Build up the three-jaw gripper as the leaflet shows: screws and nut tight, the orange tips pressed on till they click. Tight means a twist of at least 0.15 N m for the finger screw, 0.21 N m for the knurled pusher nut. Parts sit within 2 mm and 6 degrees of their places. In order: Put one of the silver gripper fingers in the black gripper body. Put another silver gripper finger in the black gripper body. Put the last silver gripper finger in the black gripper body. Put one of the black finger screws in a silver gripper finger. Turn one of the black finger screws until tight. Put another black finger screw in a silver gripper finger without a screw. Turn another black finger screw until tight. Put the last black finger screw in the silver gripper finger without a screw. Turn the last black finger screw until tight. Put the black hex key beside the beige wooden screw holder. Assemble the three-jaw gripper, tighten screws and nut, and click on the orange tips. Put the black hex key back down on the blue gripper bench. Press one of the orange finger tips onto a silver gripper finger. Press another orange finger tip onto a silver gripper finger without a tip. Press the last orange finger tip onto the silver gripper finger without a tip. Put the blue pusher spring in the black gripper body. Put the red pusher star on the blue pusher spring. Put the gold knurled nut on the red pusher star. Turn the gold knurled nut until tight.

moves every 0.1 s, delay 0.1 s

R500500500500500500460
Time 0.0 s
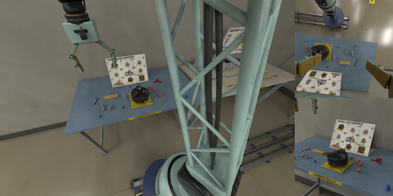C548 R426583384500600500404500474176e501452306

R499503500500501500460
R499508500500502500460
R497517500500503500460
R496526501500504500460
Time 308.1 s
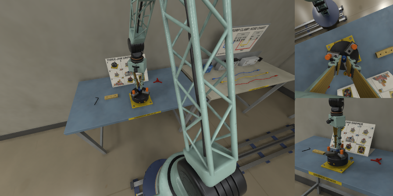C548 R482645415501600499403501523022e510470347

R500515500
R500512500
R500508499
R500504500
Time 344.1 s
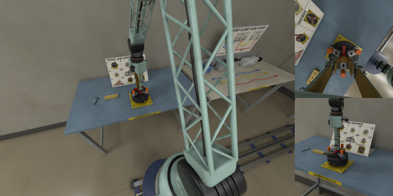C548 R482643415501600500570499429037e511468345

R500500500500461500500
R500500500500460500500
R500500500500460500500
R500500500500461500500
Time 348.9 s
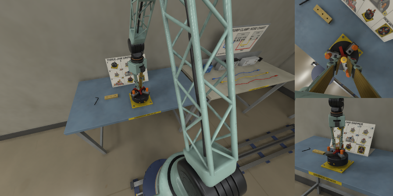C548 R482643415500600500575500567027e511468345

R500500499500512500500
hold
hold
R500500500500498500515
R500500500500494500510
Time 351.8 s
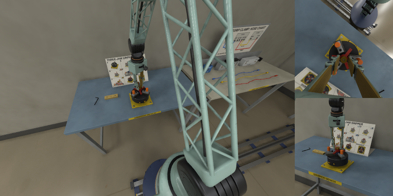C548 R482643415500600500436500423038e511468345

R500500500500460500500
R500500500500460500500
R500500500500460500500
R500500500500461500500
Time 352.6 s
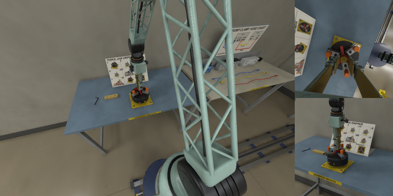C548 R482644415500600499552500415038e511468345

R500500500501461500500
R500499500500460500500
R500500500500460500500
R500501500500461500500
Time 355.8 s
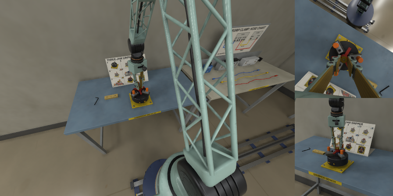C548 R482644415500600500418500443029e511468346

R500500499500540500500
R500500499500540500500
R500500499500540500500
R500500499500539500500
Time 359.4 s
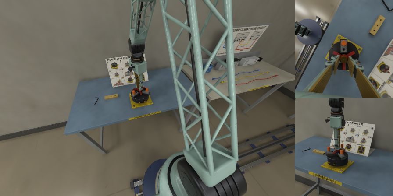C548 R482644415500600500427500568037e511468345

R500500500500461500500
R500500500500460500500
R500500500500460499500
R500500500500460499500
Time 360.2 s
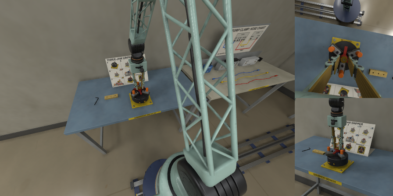C548 R482644415500600500408500460037e511468346

R500500500500461500500
R500500500500461500500
R500500500500460500500
R500500500500460500500
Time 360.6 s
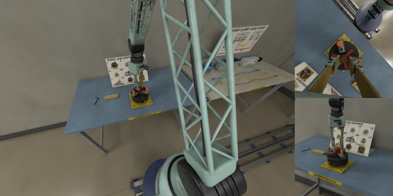C548 R482644415500600500455500411037e511468346

R500500500500460500500
R500500500500460500500
R500500500500461500500
R500500500500461500500
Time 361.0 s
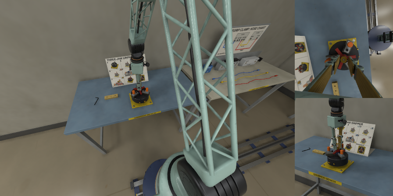C548 R482644415500600500516500401037e511468346

R500500500500460500500
R500500500500460500500
R500500500500461500500
R500500500500461500500
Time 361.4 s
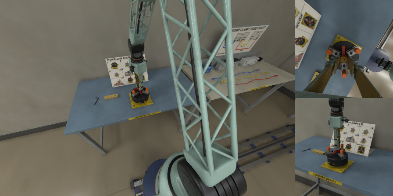C548 R482644415500600500570500429037e511468345

R500500500500460500500
R500500500500460500500
R500500500500461500500
R500500500500461500500
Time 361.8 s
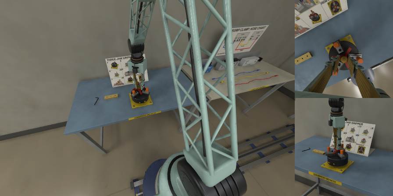C548 R482644415500600500599500483037e511468345

R500500500500471500500
R500500500500487500500
hold
hold
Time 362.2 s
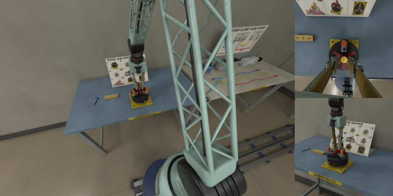C548 R482644415500600500598500517037e510468345

R500500500500502500463
R500500500500506500500
R500500500500519500500
R500500500500532500500
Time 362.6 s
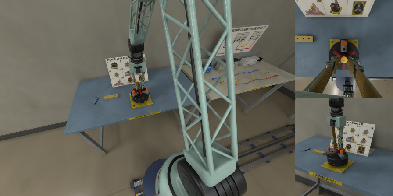C548 R482644415500600500599500513037e510468345

R500500500500538501500
R500500500500540500500
R500500500500541500500
R500500500500541500500
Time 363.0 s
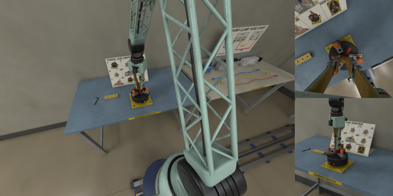C548 R482644415500600500588499452029e511468346

R500500500500540500500
R500500500500540500500
R500500500500540500500
R500500500500540500500
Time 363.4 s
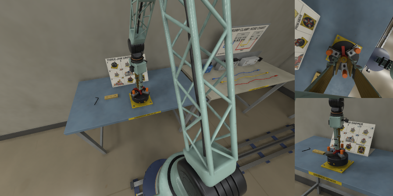C548 R482644415500600500550500413029e511468346

R500500499500540500500
R500500499500540500500
R500500499500541500500
R500500499500541500500
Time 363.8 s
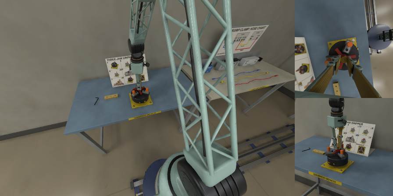C548 R482644415500600500481500402029e511468346

R500500499500540500500
R500500499500540500500
R500500499500540500500
R500500499500540500500
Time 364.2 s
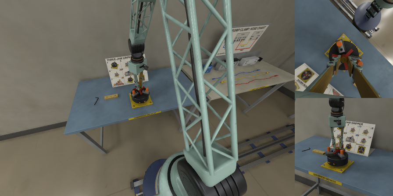C548 R482644415500600500433500426029e511468346

R500500499500540500500
R500500499500540500500
R500500499499540500500
R500500499499540500500
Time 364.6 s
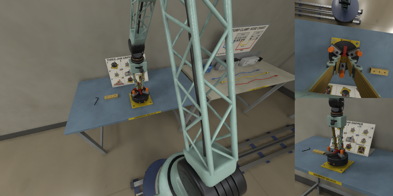C548 R482644415500600500401500487029e511468346

R500500500500540500500
R500500500500541500500
R500500500500541501500
R500500500500540501500
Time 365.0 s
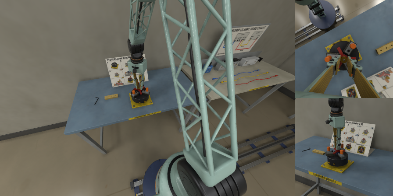C548 R482644415501600500409501541028e510468346

R500500500500539501500
R500500500500539501500
R500500500500539501500
R500500500500533500500
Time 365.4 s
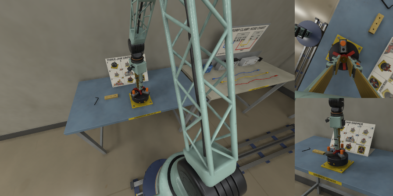C548 R482644415500600500449500586030e511468346

R501500500500517500500
R500500500500504500500
hold
hold
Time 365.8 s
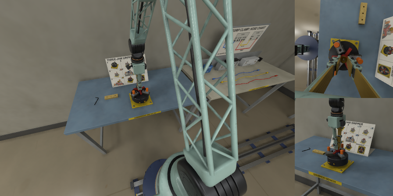C548 R482644415499600500477500597028e511468346

R500500500500516500500
R500500500500530500500
R500500500500522500500
R500500499500508500500
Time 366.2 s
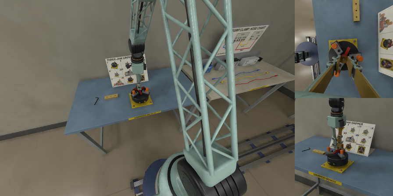C548 R482644415500600500503500600030e511468346

hold
hold
R500500500500500500515
R500500500500500500511
hold
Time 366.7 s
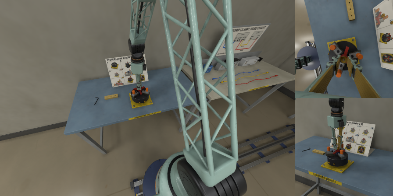C548 R482644415500600500506500600031e511468346

hold
hold
R500497500
R500494500
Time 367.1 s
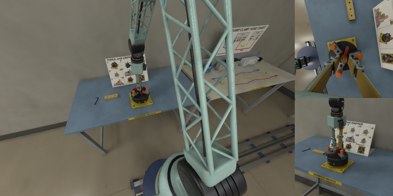C548 R482644415500600500506500600040e511468345

R500488499
R500482500500500500540
R500472500500500500540
R500464500500500500540
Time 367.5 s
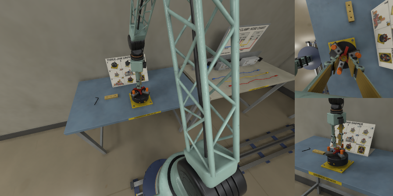C548 R482637415499600501506500600045e512466342

R500460500499500500540
R500460501
R500464501499500499500
R500470500
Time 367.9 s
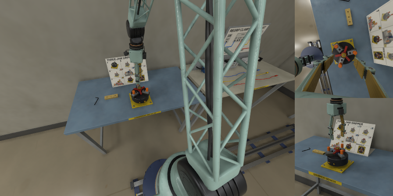C548 R482620415499600501506500600091e516459332

R500480500
R500488501
R500495500
R500499500
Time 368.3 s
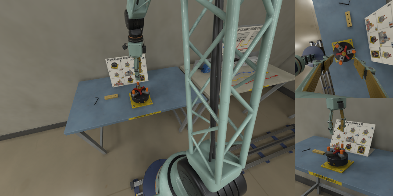C548 R482611415500600500506500600091e518456327

hold
hold
hold
hold
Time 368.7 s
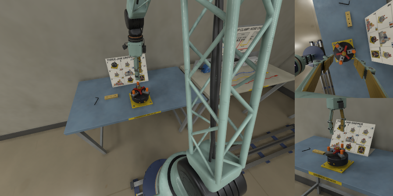C548 R482611415500600500506500600091e518456328

hold
hold
hold
hold
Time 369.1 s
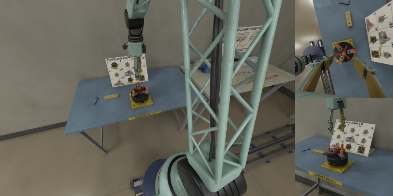C548 R482611415500600500506500600091e518456328

done
